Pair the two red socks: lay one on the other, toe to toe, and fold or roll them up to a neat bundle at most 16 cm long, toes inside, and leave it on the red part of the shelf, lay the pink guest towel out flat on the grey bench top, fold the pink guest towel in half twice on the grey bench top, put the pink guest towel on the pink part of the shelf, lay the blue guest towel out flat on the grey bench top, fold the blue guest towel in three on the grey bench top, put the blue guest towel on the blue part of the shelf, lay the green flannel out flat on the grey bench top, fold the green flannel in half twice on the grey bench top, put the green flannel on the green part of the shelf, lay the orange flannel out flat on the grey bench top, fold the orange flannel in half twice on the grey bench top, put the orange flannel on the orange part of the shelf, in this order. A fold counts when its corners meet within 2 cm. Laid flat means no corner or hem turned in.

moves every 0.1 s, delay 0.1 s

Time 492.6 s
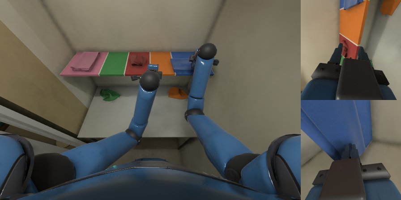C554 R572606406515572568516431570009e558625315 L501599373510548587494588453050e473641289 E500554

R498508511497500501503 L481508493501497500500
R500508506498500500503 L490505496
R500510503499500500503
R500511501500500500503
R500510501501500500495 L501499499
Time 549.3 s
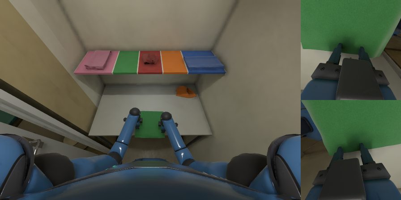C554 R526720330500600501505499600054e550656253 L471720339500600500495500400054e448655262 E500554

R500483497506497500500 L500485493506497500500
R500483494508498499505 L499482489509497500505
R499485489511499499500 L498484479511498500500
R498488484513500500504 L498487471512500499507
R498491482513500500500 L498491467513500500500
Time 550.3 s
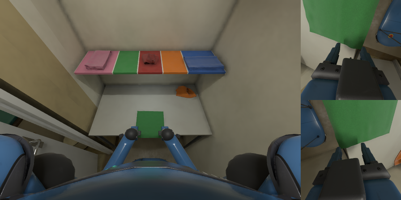C554 R525710318501591541501459591062e566652224 L470710318500591541499541409064e430652223 E500554

R500507489514499500500 L499507489514500500500
R501508491514499500504 L500508491514500500500
R501509494514500501500 L500509494514500500500
R500511496514500501500 L500512497514500500505
R499515498514500500500 L500515499514501499500
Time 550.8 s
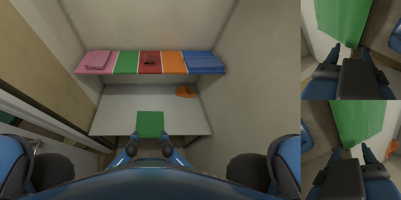C554 R525714313501577564501436577066e579648220 L469715314500577563499563423064e418648219 E500554

R499517501513500500500 L500517501513501499500
R499511505513500500500 L500512504513500500500
R500505509512500500500 L501505508512500500497
R499500512510500500500 L501500513510500500500
R499498513507500500500 L500498514507500500500
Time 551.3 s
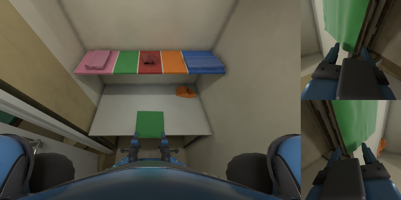C554 R525720315501560580500420560066e580649225 L470721316501560580499580440069e416648223 E500554

R500499508 L500498509503500500507
hold
R500499500
hold
hold
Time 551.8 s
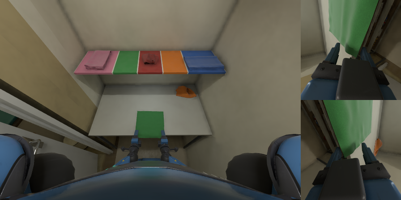C554 R524719318501556583500417556066e579649225 L470720319501556583499583444066e417649223 E500554

hold
R500499500501500500489 L500499499501500500489
R501499499502500500478 L500499498502500500478
R501499498502500500500 L500499498502500500500
R500498498502500500468 L500498499502500500467
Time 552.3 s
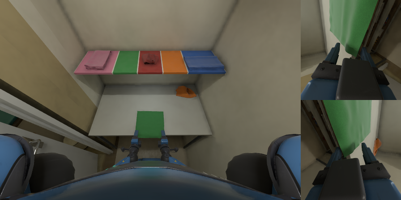C554 R524719318501554584500416554051e580649225 L470720318501555584499584445054e417649223 E500554

R500499498 L499499498
R501500497501500500486 L499500498501500500482
L500500497
R500500498500500500489 L501500497500500500490
R500500498 L500500498
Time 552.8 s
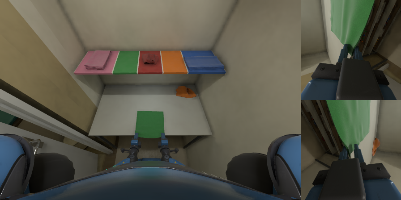C554 R525719316501553585500415553011e581649226 L470720317501553585499585447011e415648224 E500554

R500501498500500500489 L499500498500500500494
R500502498 L500501498500500500489
R500502498 L500502498
R500502498
R500501499
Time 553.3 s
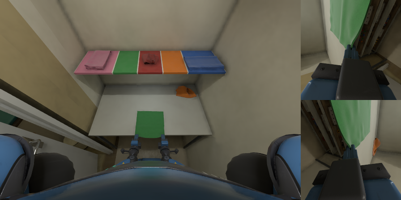C554 R525720315501553585500415553003e582649227 L470720316501553585499585447004e414648225 E500554

hold
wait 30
R500495500498500500500 L500494501499500500500
R501488501496500500500 L500488501497500500500
R501482503494500500500 L500483503494500500500
R501479505493501500500 L500479505492500500500
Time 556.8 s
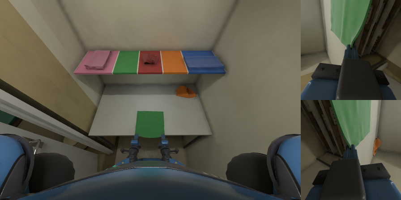C554 R525716316501556583500417556003e582648223 L470717316501556583499583444004e414647222 E500554

R501477508490501500500 L501476509490500500500
R501477511487500500500 L501477512487500500500
R500478515486500500500 L500478515485500500500
R500480517485500500500 L500479517485500500500
R500482518484500500500 L501482518484500501500
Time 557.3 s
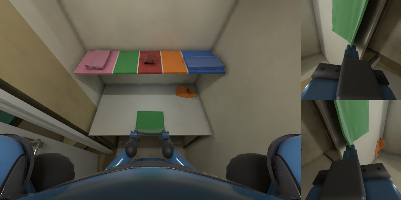C554 R525704322501573568501431573003e572650220 L470704323501573568499568427003e425650219 E500554

R500485518484500500500 L501485518484501501500
R499487519484500500500 L501488518484501500500
R499489519484500499500 L501490519484500500500
R500492520484500499500 L501492521484500501500
R501496522484500500500 L500495522484500501500
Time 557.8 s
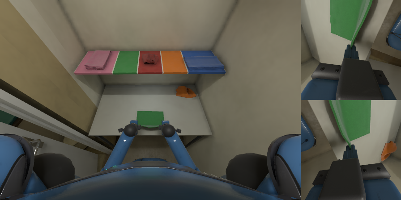C554 R525697332501590544501456590003e557656237 L470697333501590544498544410003e440656237 E500554

R501498523484501500500 L500497522484500500500
R501498523485501500500 L501497523485500500500
R501499523485500500500 L500498524485500500500
R501501523486500500500 L500500525486500500500
R501503525488500500500 L501504527488500500500
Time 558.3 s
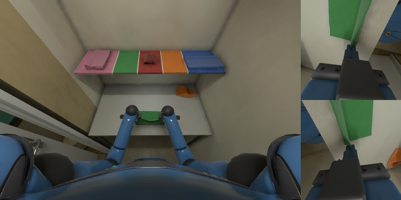C554 R526696344501599517502483599003e547655262 L470696346501599516498516401003e449655264 E500554

R501505526489501500500 L501508527489500501500
R501508526491501500500 L501511526491500501500
R501511525493500500500 L501512526493500500500
R501515523494500501500 L501514524494500500500
R501517521495500501500 L501516522495501500500
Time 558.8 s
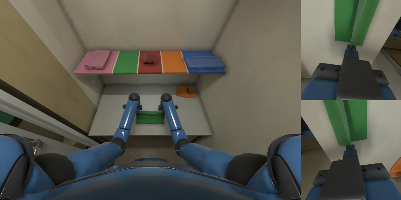C554 R526701358500600498502502600003e544648283 L471701360500600498497498400003e453647285 E500554

R501520519496500500500 L501520519496501500500
R499521517496501500500 L501522516496500500500
R499521513496501500500 L501522513496500500500
R500520510497500500500 L500520511497500500500
R500517507498500500500 L500517507498500500500
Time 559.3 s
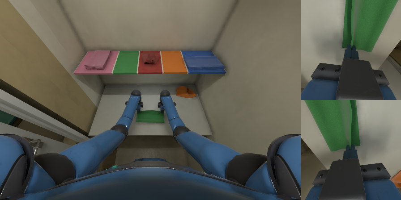C554 R526712367500599490503510599003e542640297 L472713369500599489496489401003e455638300 E500554

R500512504 L500512503
R500506501 L500506500
hold
hold
L499502499499500500500
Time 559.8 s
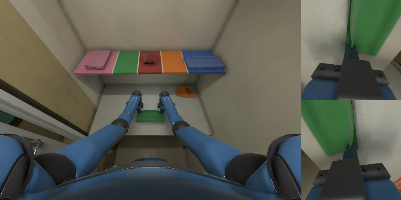C554 R526717369500599489503511599003e542638300 L472717371500599488496488401003e456636303 E500554

R500501500499500500500
L500502500
hold
hold
R500500502501500500515 L500501500501500500514
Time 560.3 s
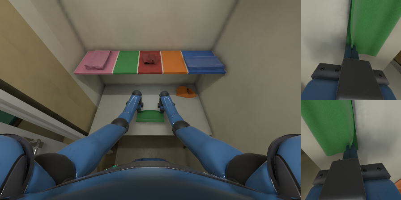C554 R526717369500599488503512599003e541638300 L472717371500599488496488401003e456636304 E500554

R501500504502500500517 L500501502502500500517
R501501504503500500500 L500501504503500500500
R500501504503500500527 L500501506503500500527
R500500505503500500500 L500501506503500500500
R500498506504500500500 L500499506504500500500
